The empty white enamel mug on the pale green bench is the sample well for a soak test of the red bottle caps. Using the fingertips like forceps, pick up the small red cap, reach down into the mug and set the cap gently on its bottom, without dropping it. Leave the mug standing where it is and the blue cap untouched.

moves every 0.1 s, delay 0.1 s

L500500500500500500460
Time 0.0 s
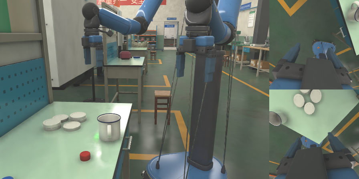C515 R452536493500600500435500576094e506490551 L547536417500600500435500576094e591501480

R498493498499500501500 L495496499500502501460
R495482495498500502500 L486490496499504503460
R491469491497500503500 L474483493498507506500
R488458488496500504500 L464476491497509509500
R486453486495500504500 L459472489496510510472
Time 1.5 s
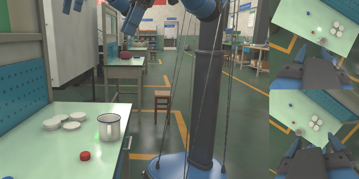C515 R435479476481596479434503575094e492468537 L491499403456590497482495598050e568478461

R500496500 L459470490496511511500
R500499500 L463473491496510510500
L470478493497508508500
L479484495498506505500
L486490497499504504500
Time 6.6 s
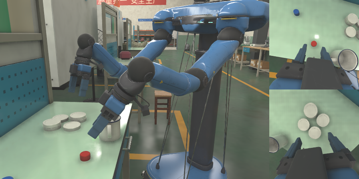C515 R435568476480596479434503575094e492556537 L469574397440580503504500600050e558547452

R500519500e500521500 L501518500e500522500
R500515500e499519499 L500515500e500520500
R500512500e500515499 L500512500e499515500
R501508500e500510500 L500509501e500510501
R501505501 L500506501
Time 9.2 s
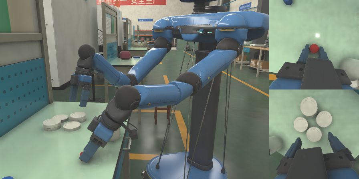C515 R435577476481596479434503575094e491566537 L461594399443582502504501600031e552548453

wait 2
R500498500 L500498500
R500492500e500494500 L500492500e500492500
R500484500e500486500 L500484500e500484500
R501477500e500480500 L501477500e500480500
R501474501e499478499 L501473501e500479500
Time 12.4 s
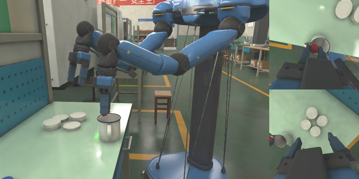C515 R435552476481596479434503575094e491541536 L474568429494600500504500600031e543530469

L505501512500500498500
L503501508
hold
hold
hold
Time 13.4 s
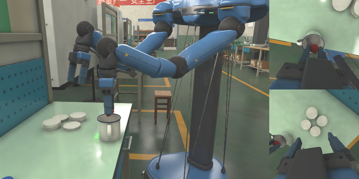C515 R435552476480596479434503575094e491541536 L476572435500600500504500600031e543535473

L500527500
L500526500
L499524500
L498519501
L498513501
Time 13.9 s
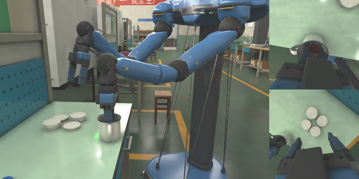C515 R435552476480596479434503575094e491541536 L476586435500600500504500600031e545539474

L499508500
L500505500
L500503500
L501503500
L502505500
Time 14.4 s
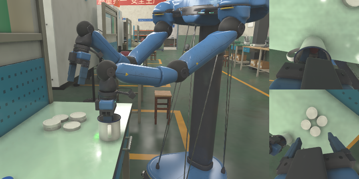C515 R435552476480596479434503575094e491541536 L475591436500600500504500600031e545539474

L502506500
L502508500
L502509500
L502510500
L502510500
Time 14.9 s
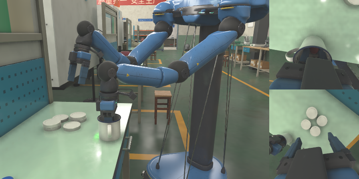C515 R435552476480596479434503575094e491541536 L476592436500600500504500600031e546540474

R500500500
hold
hold
hold
L500500500
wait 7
L500500500500500500504
hold
L500499500
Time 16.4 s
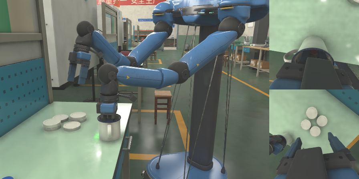C515 R435552476480596479434503575094e491541536 L476594436500600500504500600031e546541474

L500498500
L501494500
L501485500
L501477500
L500470500
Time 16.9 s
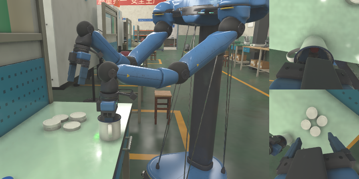C515 R435553476481596479434503575094e491541536 L476591436500600500504500600035e546541474

L500467500
L500464499
L501464495500500500540
L505467483500500500540
L508471471500500499540
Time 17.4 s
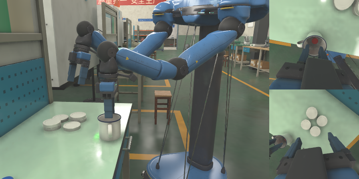C515 R435552476481596479434503575094e491541536 L476572435500600500504500600035e544536472

L509476469500500499540
L507481473500500500540
L505487481500500500531
L504491488
L502496495
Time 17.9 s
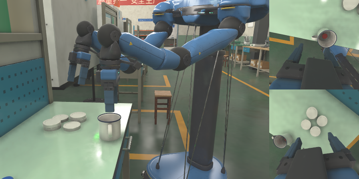C515 R435552476480596479434503575094e491541536 L480560420500600500504500600076e544524463

hold
L500499500
hold
hold
hold
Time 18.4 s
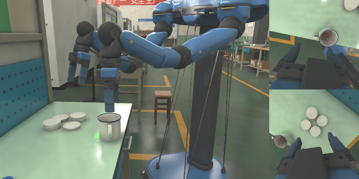C515 R435552476481596479434503575094e491541536 L481559419500600500504500600094e544523463

hold
hold
hold
hold
hold
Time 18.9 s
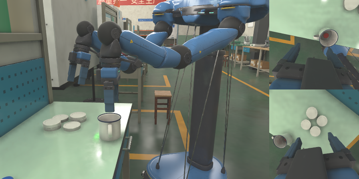C515 R435552476481596479434503575094e491541536 L481559419500600500504500600094e544523463

done
